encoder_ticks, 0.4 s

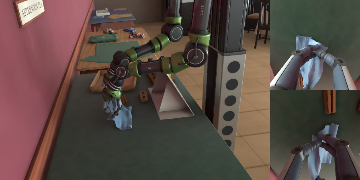R joints -21 -2 83 -19 -45 -150, 482 -91 89, -2 0 -100, -100 -1 2, 0, tips 0 9 139, 12 15 144, -12 14 144. L joints -19 -2 83 -18 -45 -151, 484 105 90, -2 0 -100, 100 2 -2, 0, tips 0 8 142, 12 4 145, -12 -2 143. Torso joints 840. Base. Camera 451 1231 743, -7 -90 -42, -99 11 -7
1806,2027,2988,1837,1536,337,0,0,9,139,12,15,144,-12,14,144,1827,2023,2995,1839,1533,332,0,0,8,142,12,4,145,-12,-2,143,840,0,0,2048

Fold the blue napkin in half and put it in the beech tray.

1796,1988,3103,1850,1463,320,0,0,15,135,12,8,142,-12,7,142,1815,1982,3107,1846,1465,318,0,0,-1,137,12,14,139,-12,3,141,840,0,0,2048
